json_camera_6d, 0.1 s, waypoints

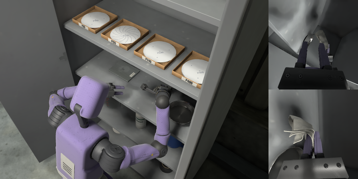R 144 -8 1290, 10 -36 93, 26 -89 -37, 4. L -70 5 1360, 90 3 43, 24 -86 -46, 24. Camera 1110, 0 -66 -75
{"right": {"position": [0.144, -0.008, 1.290], "rotation": [-0.960, -0.281, -0.009, 0.264, -0.891, -0.369], "gripper": 0.004}, "left": {"position": [-0.070, 0.005, 1.360], "rotation": [-0.354, -0.514, 0.781, 0.239, -0.857, -0.456], "gripper": 0.024}}

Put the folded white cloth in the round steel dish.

{"right": {"position": [0.181, -0.002, 1.285], "rotation": [-0.957, -0.285, 0.049, 0.246, -0.891, -0.381], "gripper": 0.005}, "left": {"position": [-0.069, 0.005, 1.360], "rotation": [-0.351, -0.513, 0.783, 0.246, -0.858, -0.451], "gripper": 0.024}}
